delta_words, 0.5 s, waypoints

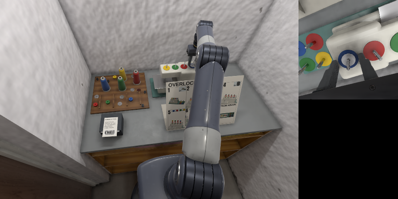R 276 608 720, 0 100 0, -100 0 -6, 42. Base. Head -7 54. Camera 818, 0 81 59, 100 0 0

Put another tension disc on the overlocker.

R left 80 up 51 near 27 tipaway 0 B500500500 E500500
